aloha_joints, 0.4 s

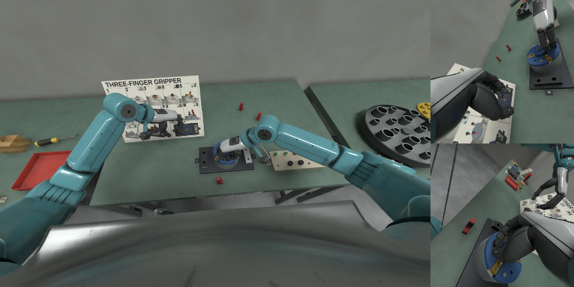R joints 37 39 -62 108 62 -57 -24, 363 -82 102, 0 -1 -100, 21 98 -1, 20, tips 15 29 123, 23 65 125, 5 64 124. L joints 31 29 -31 104 49 -75 -12, 466 139 171, 0 0 -100, -65 76 0, 30, tips 15 -24 124, 24 -70 125, 6 -69 125. Torso joints 458. Base. Camera 96 -6 650, 53 -4 -85, -8 -100 0
[0.539, 0.509, -0.548, 1.818, 0.862, -1.314, -0.214, 0.32, 0.015, -0.024, 0.124, 0.024, -0.070, 0.125, 0.006, -0.069, 0.125, 0.646, 0.676, -1.075, 1.881, 1.088, -1.004, -0.426, 0.21, 0.015, 0.029, 0.123, 0.023, 0.065, 0.125, 0.005, 0.064, 0.124, 0.458, 0.000, 0.000, 0.000]

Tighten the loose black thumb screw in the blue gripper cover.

[0.539, 0.510, -0.547, 1.818, 0.863, -1.314, -0.215, 0.32, 0.015, -0.024, 0.124, 0.024, -0.070, 0.125, 0.006, -0.070, 0.125, 0.896, 0.463, -1.203, 1.462, 1.591, -1.416, -1.462, 0.19, 0.015, 0.031, 0.125, 0.023, 0.063, 0.126, 0.006, 0.062, 0.125, 0.458, 0.000, 0.000, 0.000]
